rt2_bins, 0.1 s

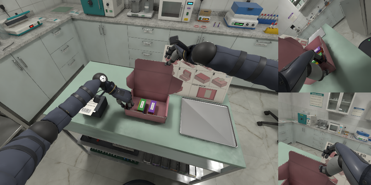R 641 -136 1166, 33 40 -85, 94 -22 26, 30, tips 15 24 124, 23 69 125, 6 69 125, -10 41 66, -22 39 60. L 535 72 913, 0 -11 -99, 22 97 -11, 4, tips 15 -36 124, 23 -55 125, 6 -55 125, -10 -42 55, -22 -42 51. Base. Head 0 49. Camera 123 0 1516, 66 0 -75, 0 -100 0

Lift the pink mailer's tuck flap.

0 127 130 123 128 128 127 174 128 130 128 128 124 128 128 125 128 128 128 128 128 128 128 128 128 128 128 128 128 255 128 128 128 128 128 128 128 128 128 128 128 128 128 128 128 128 128 128 128 128
